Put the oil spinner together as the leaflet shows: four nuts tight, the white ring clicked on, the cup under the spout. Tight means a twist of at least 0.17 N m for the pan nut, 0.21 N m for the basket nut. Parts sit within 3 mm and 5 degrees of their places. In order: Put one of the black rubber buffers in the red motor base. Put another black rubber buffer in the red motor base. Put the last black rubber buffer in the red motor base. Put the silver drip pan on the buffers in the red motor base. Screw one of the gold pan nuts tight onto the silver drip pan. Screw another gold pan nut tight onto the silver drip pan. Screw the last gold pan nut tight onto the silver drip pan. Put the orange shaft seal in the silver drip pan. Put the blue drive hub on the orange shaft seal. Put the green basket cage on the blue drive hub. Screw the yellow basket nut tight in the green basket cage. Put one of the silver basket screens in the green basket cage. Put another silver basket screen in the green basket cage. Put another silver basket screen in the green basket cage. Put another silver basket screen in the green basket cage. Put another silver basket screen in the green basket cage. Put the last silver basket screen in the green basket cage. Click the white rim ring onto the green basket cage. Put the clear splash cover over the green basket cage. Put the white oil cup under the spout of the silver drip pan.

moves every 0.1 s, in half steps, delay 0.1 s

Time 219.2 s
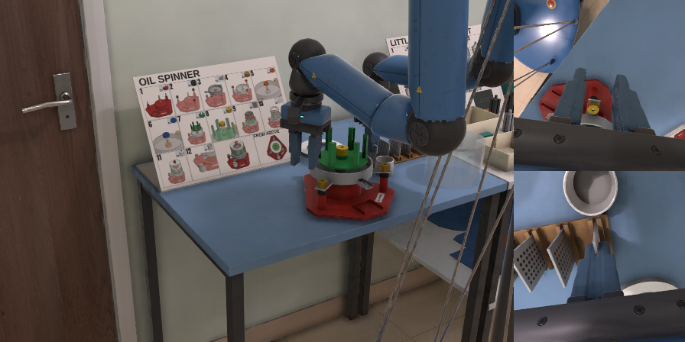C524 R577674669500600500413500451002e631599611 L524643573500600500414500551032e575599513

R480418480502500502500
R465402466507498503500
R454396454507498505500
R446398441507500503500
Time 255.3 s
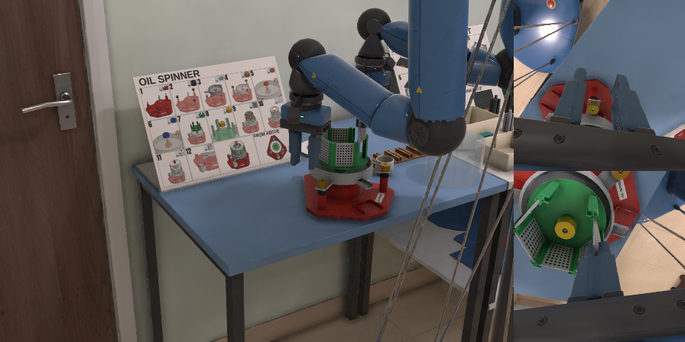C524 R561638616493599488586500450002e640600605 L524643573500600500414500551032e575599513

R500542500
R500542500
R500536500
R500526500
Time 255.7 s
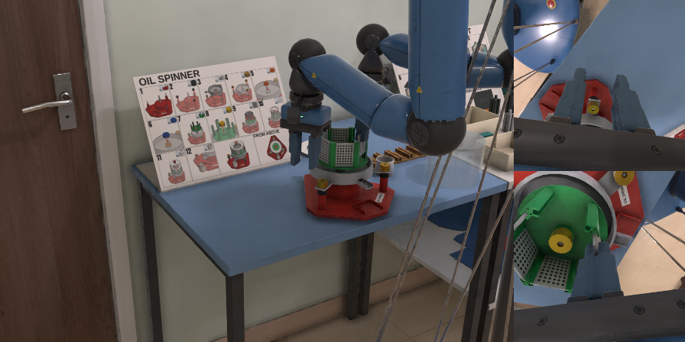C524 R561647616493599488586500450002e642600604 L524643573500600500414500551032e575599513

R500514500
hold
hold
R500500500500500500515
R500500500500500500509
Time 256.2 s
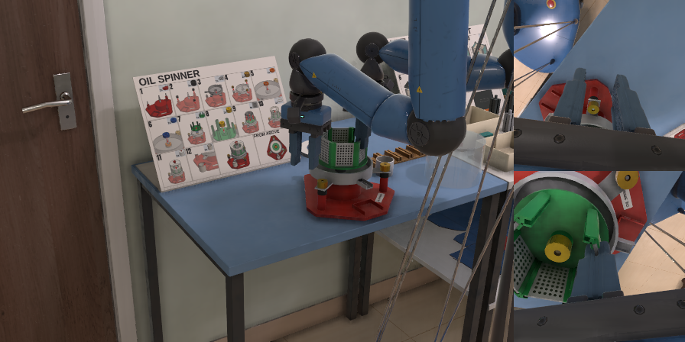C524 R561651616493599488586500450002e642599604 L524643573500600500414500551032e575599513

hold
hold
R500492500
R500476500
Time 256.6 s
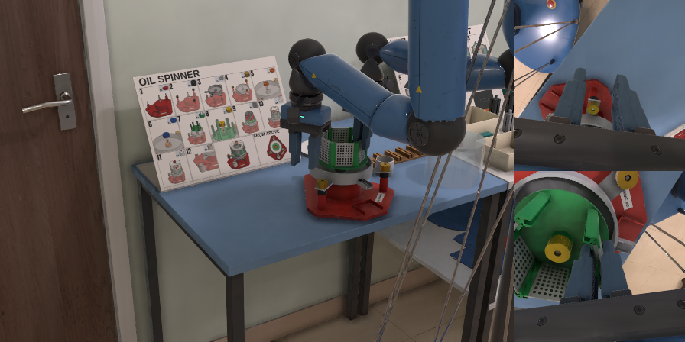C524 R561651616493599488586500450011e642600604 L524643573500600500414500551032e575599513

R502462502500502500500
R505454505500504500500
R516462521500516500500
R534478548500536498500
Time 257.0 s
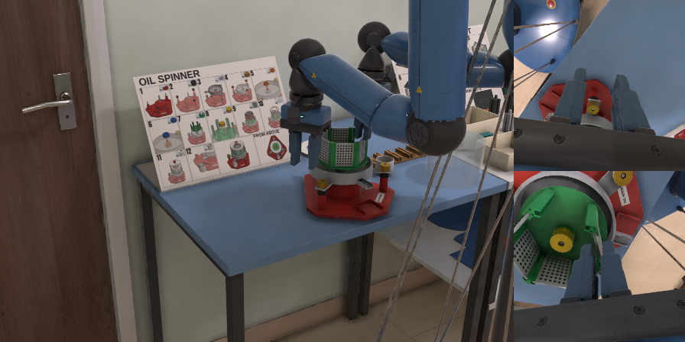C524 R561644617492599488586500448011e642600604 L524643573500600500414500551032e575599513

R553496573500556498504
R569512592500572500500
R578522603500580500500
R580528606500582500500
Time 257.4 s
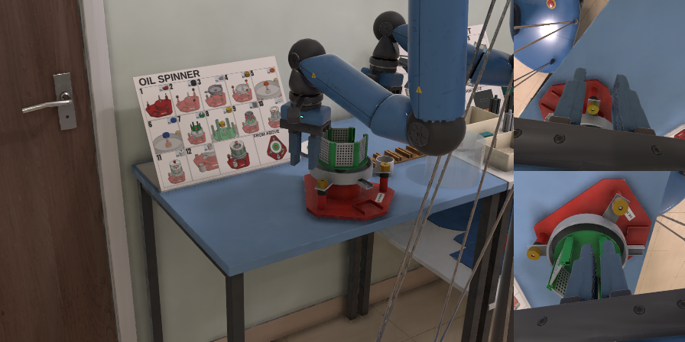C524 R572642631489599491559500419011e648599599 L524643573500600500414500551032e575599513

R580534604502582500500
R580538602502582498500
R580540604502580498500
R578542605504580497500
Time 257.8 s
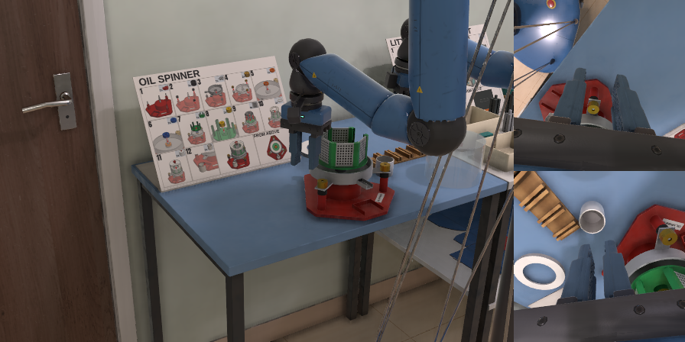C524 R590649654485599499501499400015e647598592 L524643573500600500414500551032e575599513

R580544602502580498500
R581544602502580498500
R579544599502578498500
R573540591502572498500
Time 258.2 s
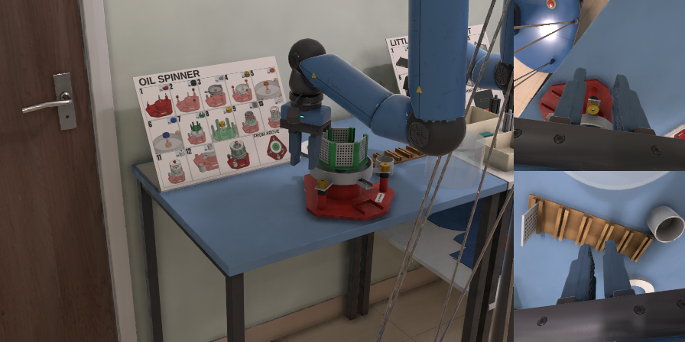C524 R609659679489599508438499421015e637600599 L524643573500600500414500551032e575599513

R557532572502558498500
R538520548502540498500
R522510526502520498500
R510504510502508500500
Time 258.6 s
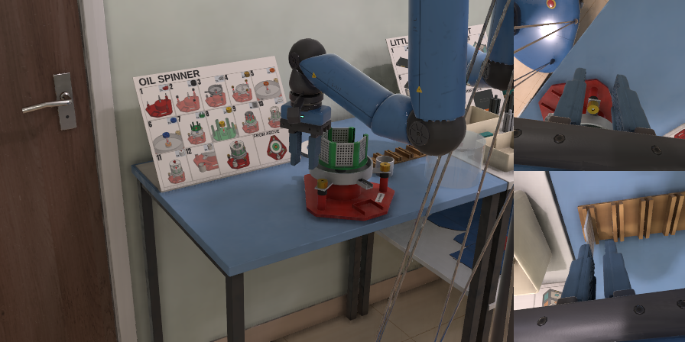C524 R619665692493599511414499448015e636600607 L524643574500600500414500551032e575599513

hold
hold
hold
R498508500
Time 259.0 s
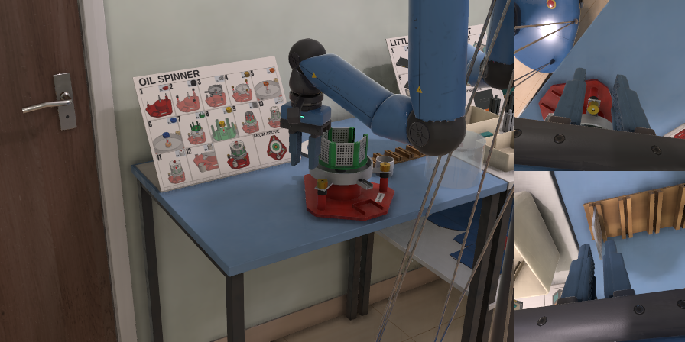C524 R621666693493599512413500451015e636600607 L524643573500600500414500551032e575599513

R498520500
R500530500
R500534498
R500530498
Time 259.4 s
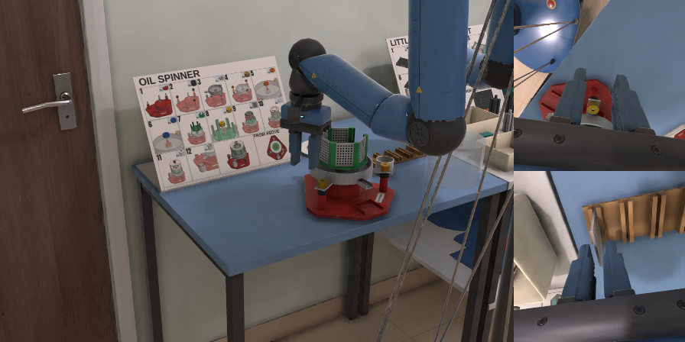C524 R620670693493599512413500451015e636600608 L524643574500600500414500551032e575599513

R500522498
hold
R500502500
hold
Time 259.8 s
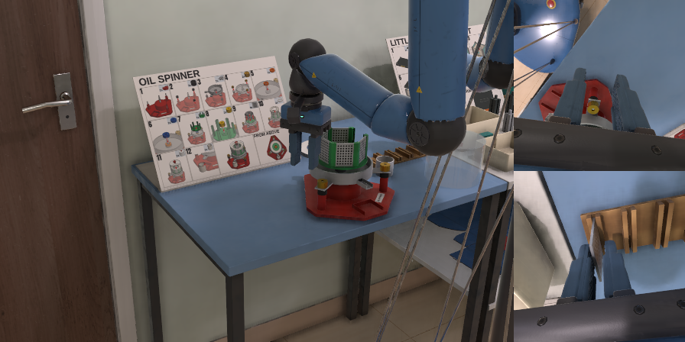C524 R620675693493599512413500451015e635600609 L524643573500600500414500551032e575599513

R500500500500498500485
hold
hold
hold
hold
